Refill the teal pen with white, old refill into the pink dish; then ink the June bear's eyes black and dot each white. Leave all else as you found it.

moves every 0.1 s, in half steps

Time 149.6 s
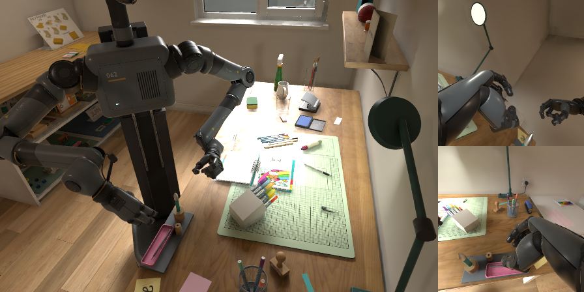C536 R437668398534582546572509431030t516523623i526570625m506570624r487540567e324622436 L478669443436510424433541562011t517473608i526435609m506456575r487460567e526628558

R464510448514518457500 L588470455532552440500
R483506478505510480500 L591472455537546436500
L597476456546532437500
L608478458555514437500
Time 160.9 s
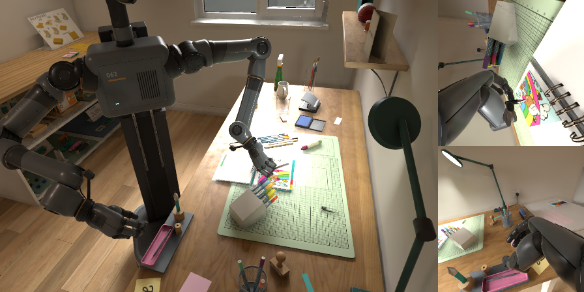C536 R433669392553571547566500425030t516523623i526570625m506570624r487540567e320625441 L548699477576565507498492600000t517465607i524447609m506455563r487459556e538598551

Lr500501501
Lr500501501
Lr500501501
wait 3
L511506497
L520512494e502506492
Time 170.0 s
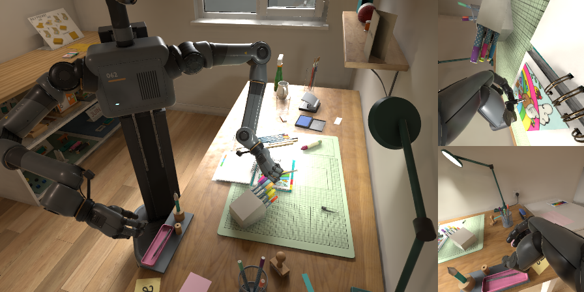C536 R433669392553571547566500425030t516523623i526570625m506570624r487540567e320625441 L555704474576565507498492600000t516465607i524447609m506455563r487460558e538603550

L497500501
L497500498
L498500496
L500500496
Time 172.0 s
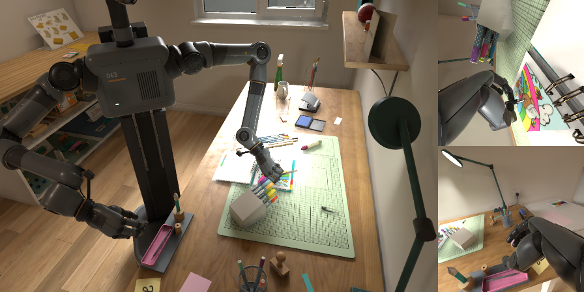C536 R433669392553571547566500425030t516523623i526570625m506570624r487540567e320625441 L555704474576565507498492600000t516465607i524447610m506455563r487460558e538603550

L498500499
hold
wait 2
L501500498
hold
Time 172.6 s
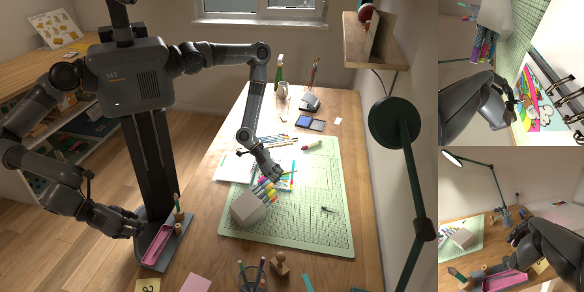C536 R433669392553571547566500425030t516523623i526570625m506570624r487540567e320625441 L555704474576565507498492600000t516465607i524447609m506455563r487460558e538603550

L502500501
hold
L499500502
L497498501
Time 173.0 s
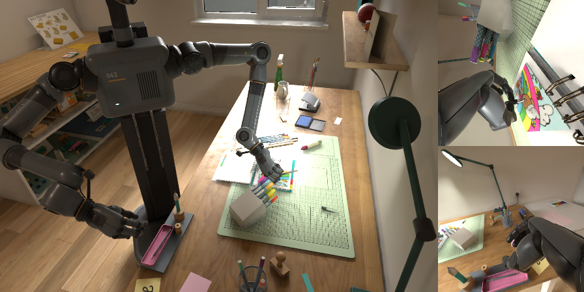C536 R433669392553571547566500425030t516523623i526570625m506570624r487540567e320625441 L555704474576565507498492600000t516465607i524447610m506455563r487460558e538603550

L497494501
L499492502
L502494501
L504496500
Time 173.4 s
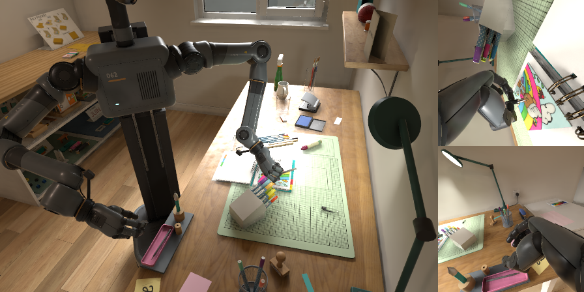C536 R433669392553571547566500425030t516523623i526570625m506570624r487540567e320625441 L555703474576565507498492600000t517465607i524447609m506455563r487460558e538602550

L503500502
hold
L500500500
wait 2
L505502499
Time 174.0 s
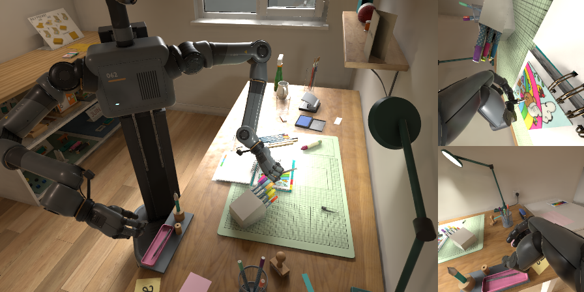C536 R433669392553571547566500425030t516523623i526570625m506570624r487540567e320625441 L556703474576565507498492600000t517465607i524447609m506455563r487460558e538601550

L509504496
L507504497
L504502498
L501502498
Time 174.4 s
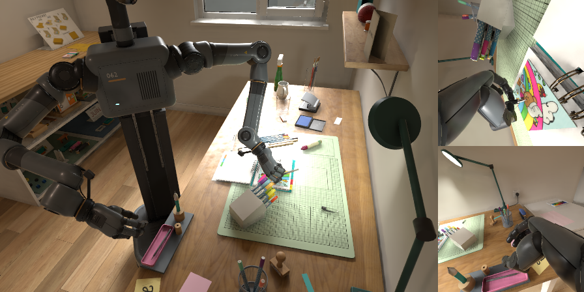C536 R433669392553571547566500425030t516523623i526570625m506570624r487540567e320625441 L557704474576565507498492600000t517465607i524447609m506455563r487460558e538602550

L501504498
hold
hold
hold
L499500502
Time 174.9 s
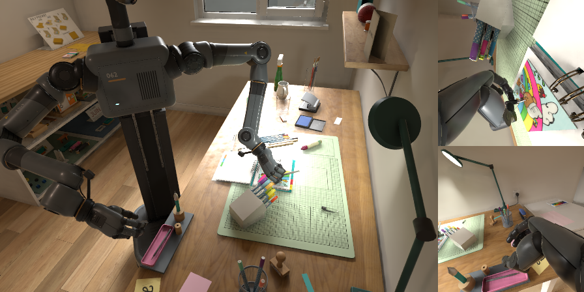C536 R433669392553571547566500425030t516523623i526570625m506570624r487540567e320625441 L557704473576565507498492600000t516465607i524447610m506455563r487460558e538603550

L500500504
hold
L499500502
hold
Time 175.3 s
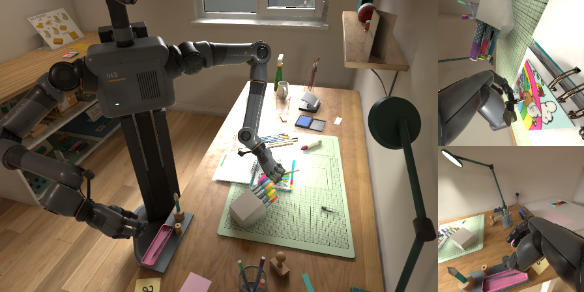C536 R433669392553571547566500425030t516523623i526570625m506570624r487540567e320625441 L557704474576565507498492600000t517465607i524447610m506455563r487460558e538602550

L498500499
hold
L498500496
hold
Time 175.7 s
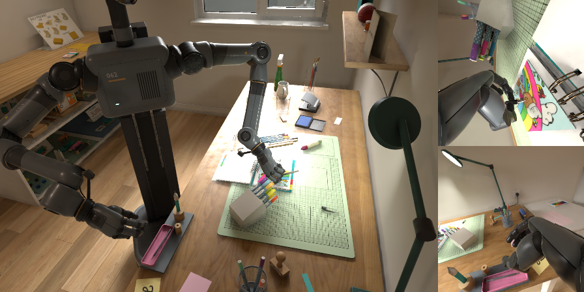C536 R433669392553571547566500425030t516523623i526570625m506570624r487540567e320625441 L557704473576565507498492600000t516465607i524447610m506455563r487460558e538603550

L499500497
L501500498
hold
L503500499
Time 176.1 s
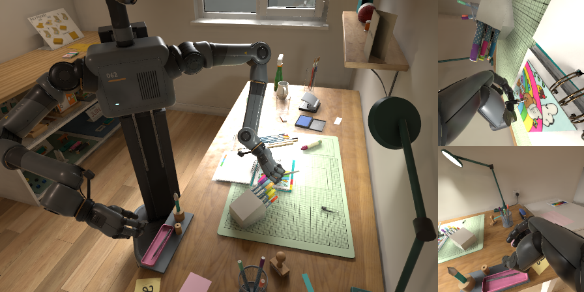C536 R433669392553571547566500425030t516523623i526570625m506570624r487540567e320625441 L557704473576565507498492600000t516465607i524447610m506455563r487460558e538603550

hold
L503500499
hold
L503500502
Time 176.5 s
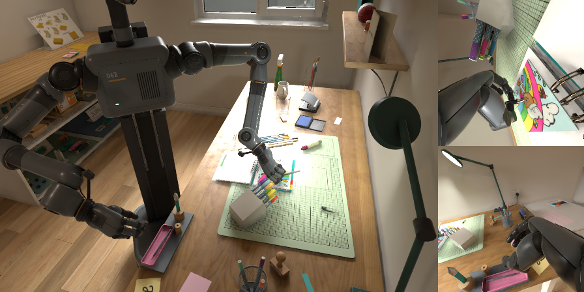C536 R433669392553571547566500425030t516523623i526570625m506570624r487540567e320625441 L557704473576565507498492600000t516465607i524447610m506455563r487460558e538603550

L502500504
hold
L498500503
hold
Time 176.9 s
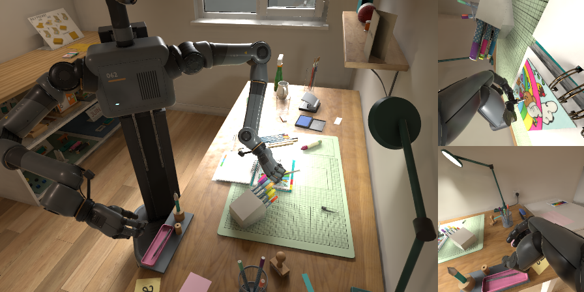C536 R433669391553571547566500425030t516523623i526570625m506570624r487540567e320625441 L557704474576565507498492600000t516465607i524447610m506455563r487460558e538602550

hold
L499500502
L497500501
L498500499
L498500496
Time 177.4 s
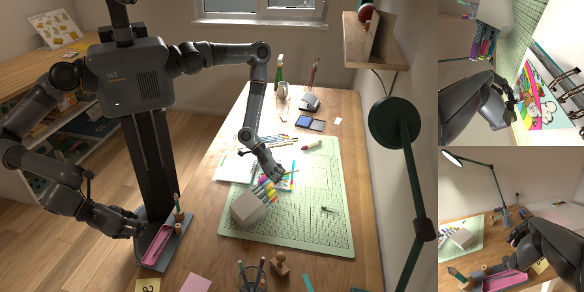C536 R433669392553571547566500425030t516523623i526570625m506570624r487540567e320625441 L557704474576565507498492600000t516465607i524447610m506455563r487460558e538602550

hold
L499500497
L501500498
hold
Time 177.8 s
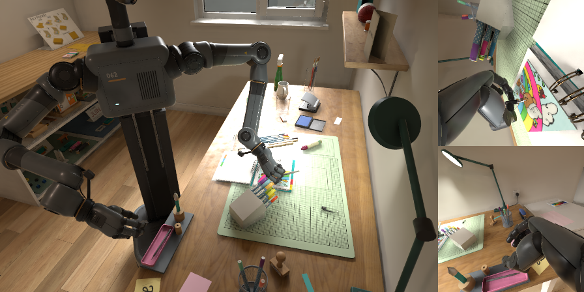C536 R433669392553571547566500425030t516523623i526570625m506570624r487540567e320625441 L557704473576565507498492600000t516465607i524447610m506455563r487460558e538603550

L503500499
hold
L502500501
L501500503
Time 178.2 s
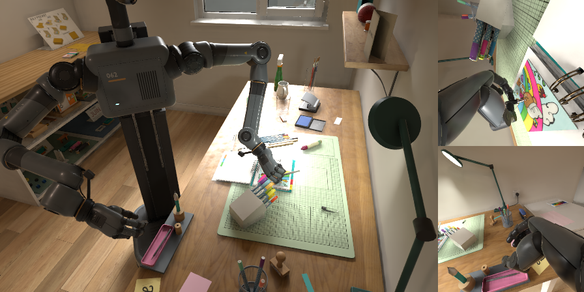C536 R433669392553571547566500425030t516523623i526570625m506570624r487540567e320625441 L557704473576565507498492600000t516465607i524447610m506455563r487460558e538603550

hold
hold
L499496502
L497492501
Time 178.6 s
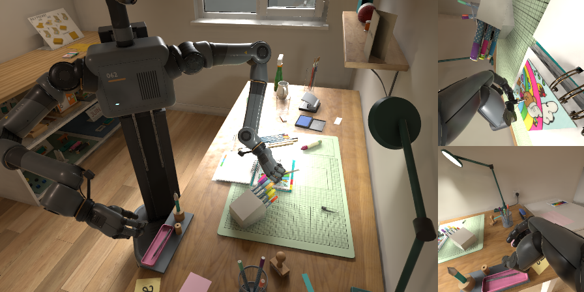C536 R433669392553571547566500425030t516523623i526570625m506570624r487540567e320625441 L557704474576565507498492600000t517465607i524447610m506455563r487460558e538602550

L496492500
L495496501
L491498504
L488500504
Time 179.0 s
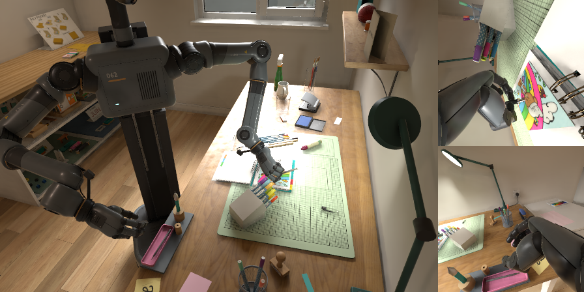C536 R433669392553571547566500425030t516523623i526570625m506570624r487540567e320625441 L556703474576565507498492600000t517465607i524447610m506455563r487460558e538601550

L491502504
L495504501
hold
L501502498
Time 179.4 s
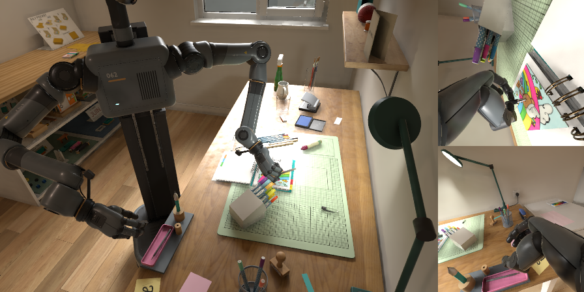C536 R433669392553571547566500425030t516523623i526570625m506570624r487540567e320625441 L555704474576565507498492600000t517465607i524447610m506455563r487460558e537602551

L503504499
hold
L500502500
hold
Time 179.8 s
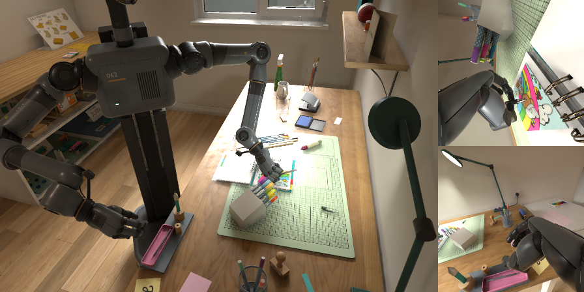C536 R433669392553571547566500425030t516523623i526570625m506570624r487540567e320625441 L555704474576565507498492600000t517465607i524447610m506455563r487460558e537603551

hold
hold
L501500503
hold
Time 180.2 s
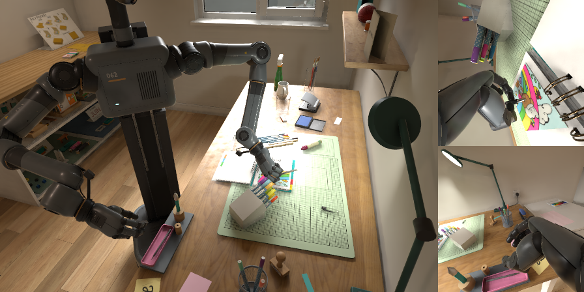C536 R433669391553571547566500425030t516523623i526570625m506570624r487540567e320625441 L555704474576565507498492600000t517465607i524447610m506455563r487460558e537603551

L499500502
L497500501
L498500499
L499500497
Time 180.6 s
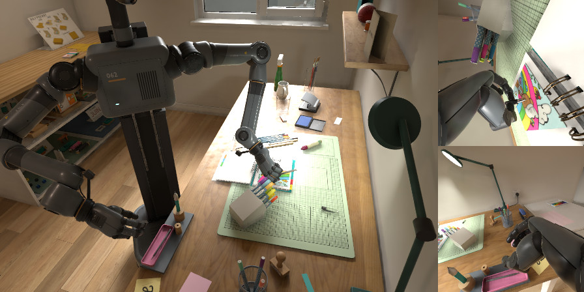C536 R433669392553571547566500425030t516523623i526570625m506570624r487540567e320625441 L555704474576565507498492600000t517465607i524447610m506455563r487460558e537603551

L499500497
L499500497
L499500497
hold
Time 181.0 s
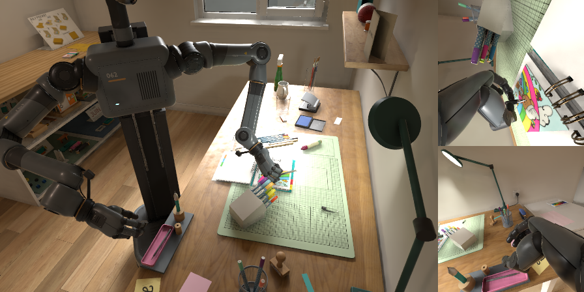C536 R433669392553571547566500425030t516523623i526570625m506570624r487540567e320625441 L555704474576565507498492600000t516465607i524447610m506455563r487460558e537603551

L501500498
L503500499
hold
hold
L503500502
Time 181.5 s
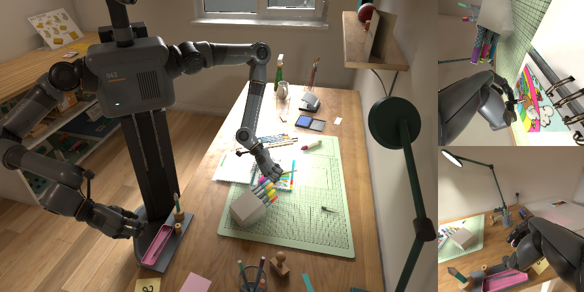C536 R433669392553571547566500425030t516523623i526570625m506570624r487540567e320625441 L555704474576565507498492600000t517465607i524447610m506455563r487460558e537603551

hold
L501500503
L501500503
L501500503
